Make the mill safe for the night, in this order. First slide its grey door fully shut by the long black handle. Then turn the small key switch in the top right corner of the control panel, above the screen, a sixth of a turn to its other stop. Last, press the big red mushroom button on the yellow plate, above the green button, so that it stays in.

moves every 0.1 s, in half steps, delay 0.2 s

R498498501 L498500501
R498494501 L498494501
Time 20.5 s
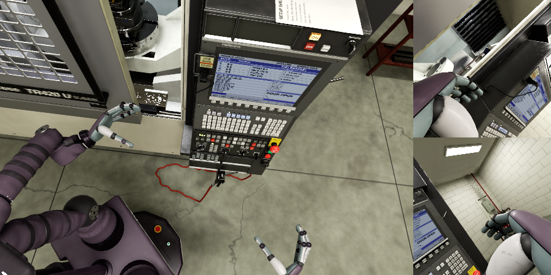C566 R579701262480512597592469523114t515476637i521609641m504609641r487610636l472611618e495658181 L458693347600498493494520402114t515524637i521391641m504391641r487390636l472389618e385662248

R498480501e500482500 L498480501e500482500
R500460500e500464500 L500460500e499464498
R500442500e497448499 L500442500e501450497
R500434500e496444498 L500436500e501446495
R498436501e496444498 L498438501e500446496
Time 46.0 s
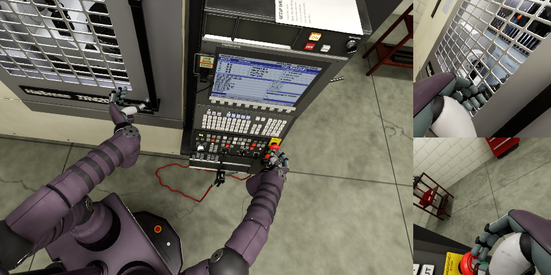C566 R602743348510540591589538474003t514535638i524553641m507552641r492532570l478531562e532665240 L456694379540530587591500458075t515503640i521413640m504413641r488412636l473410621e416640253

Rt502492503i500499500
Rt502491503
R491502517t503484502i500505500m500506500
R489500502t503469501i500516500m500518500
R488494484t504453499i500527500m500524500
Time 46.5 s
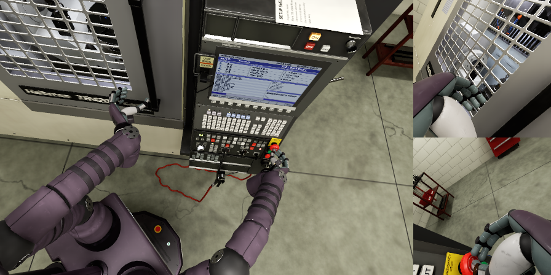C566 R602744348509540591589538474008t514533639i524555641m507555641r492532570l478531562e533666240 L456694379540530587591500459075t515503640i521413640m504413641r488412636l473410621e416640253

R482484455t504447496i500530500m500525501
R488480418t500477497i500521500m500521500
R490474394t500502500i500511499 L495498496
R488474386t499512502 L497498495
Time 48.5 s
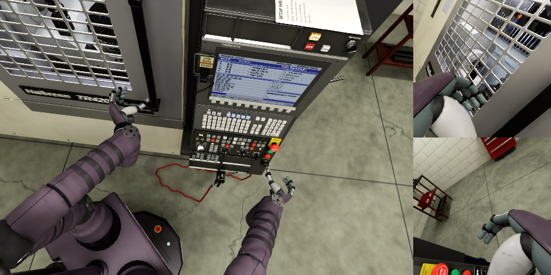C566 R598737320509540591589539474080t515494640i524590640m507589641r492532570l478531562e525652220 L455695379540530587591500458075t515503640i521413640m504413641r488412636l473410621e415640252

done
